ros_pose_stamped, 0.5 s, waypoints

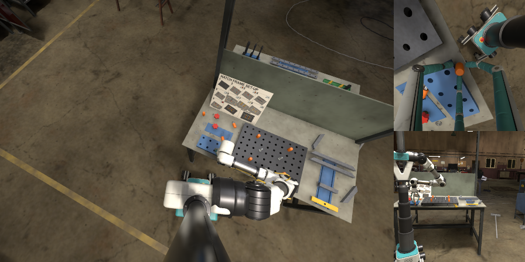R 281 -145 867, 0 0 -100, -24 97 0, 35, tips 0 -24 200, 21 12 200, -21 12 200. Base. Camera 28 -3 2039, 36 4 -93, 11 -99 0
pose: {position: {x: 0.2808, y: -0.1450, z: 0.8671}, orientation: {x: 0.119, y: -0.993, z: -0.002, w: 0.002}}
gripper: {position: 0.0355}
thumb: {thumb_x: 0.0000, thumb_y: -0.0243, thumb_z: 0.1996}
index: {index_x: 0.0206, index_y: 0.0119, index_z: 0.1996}
middle: {middle_x: -0.0210, middle_y: 0.0122, middle_z: 0.1997}
base: {forward: 0.0000, left: 0.0000, turn_left: 0.000}

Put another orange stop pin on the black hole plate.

pose: {position: {x: 0.2809, y: -0.1451, z: 0.8625}, orientation: {x: 0.118, y: -0.993, z: -0.002, w: 0.001}}
gripper: {position: 0.0273}
thumb: {thumb_x: 0.0000, thumb_y: -0.0193, thumb_z: 0.1997}
index: {index_x: 0.0167, index_y: 0.0090, index_z: 0.1995}
middle: {middle_x: -0.0161, middle_y: 0.0092, middle_z: 0.1998}
